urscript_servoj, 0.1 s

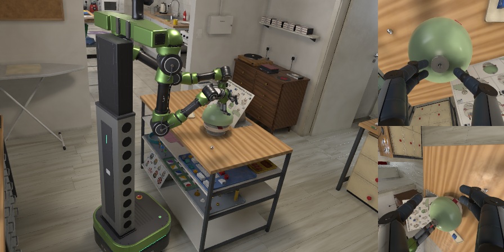R joints 26 -11 142 25 -55 155, 499 -360 329, 62 -12 -78, -78 0 -62, 72, tips 0 -45 146, 12 44 147, -12 44 147. L joints -37 53 50 -40 -98 -100, 661 -120 258, 0 0 -100, 64 77 0, 48, tips 0 33 146, 12 -32 147, -12 -32 147. Torso joints 719. Base. Camera -919 -1412 1093, 63 62 -47, 73 -67 9
servoj([0.4619, -0.1938, 2.4742, 0.4419, -0.9686, 2.7035]) # right
rq_move(109) # right
set_thumb([0.000, -0.045, 0.146]) # right
set_index([0.012, 0.044, 0.147]) # right
set_middle([-0.012, 0.044, 0.147]) # right
servoj([-0.6371, 0.9220, 0.8689, -0.7066, -1.7050, -1.7532]) # left
rq_move(158) # left
set_thumb([0.000, 0.033, 0.146]) # left
set_index([0.012, -0.032, 0.147]) # left
set_middle([-0.012, -0.032, 0.147]) # left
set_torso([0.719])
set_base([0.000, 0.000, 0.0000])

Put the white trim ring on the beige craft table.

set_thumb([0.000, -0.046, 0.146]) # right
servoj([-0.6389, 0.9275, 0.8442, -0.7039, -1.6927, -1.7399]) # left
rq_move(157) # left
set_base([0.000, 0.000, 0.0002])
